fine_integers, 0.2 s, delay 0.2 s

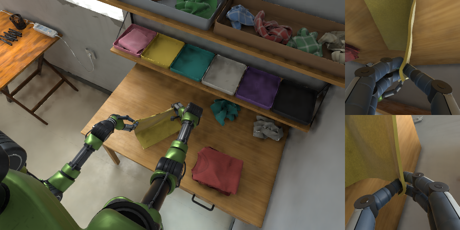R 748 -9 917, 46 73 -50, 35 37 86, 0, tips 0 -6 146, 12 6 148, -12 5 147. L 548 141 918, 58 -48 -66, 61 79 -4, 0, tips 0 7 146, 12 -6 147, -12 -5 148. Base. Camera 123 -305 2017, 45 22 -86, 46 -89 1
74846,-911,91676,8204,24096,14224,0,0,-632,14644,1152,598,14777,-1152,499,14729,54757,14069,91821,7291,22081,-3832,0,0,732,14617,1151,-619,14691,-1152,-498,14767,0,0,0

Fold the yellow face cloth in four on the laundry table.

76374,1222,89709,8248,24283,13947,0,0,1188,13716,1151,-907,14132,-1152,-844,14103,56272,16321,89870,7463,22178,-4037,0,0,-1042,13707,1152,739,14077,-1152,1056,14013,4,-14,-1
